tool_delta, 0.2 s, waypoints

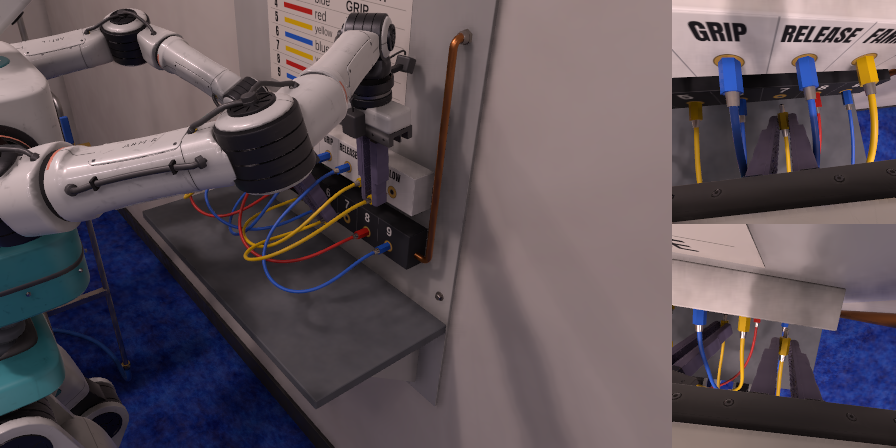R 67 444 808, 8 99 7, 62 0 -79, 14. L -15 538 903, 50 87 6, 58 -28 -77, 14. Camera 687, 0 53 85, 100 -1 0

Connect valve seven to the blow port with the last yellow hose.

R503500501500500500486 L498500512500500500486
